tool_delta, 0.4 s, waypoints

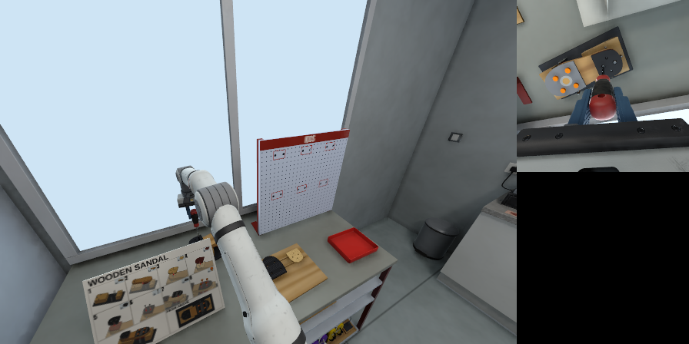R -312 560 676, 0 100 1, -95 0 -31, 31. Base. Camera 843, 0 43 90, 100 0 0

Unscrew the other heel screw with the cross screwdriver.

R500500493500500550491
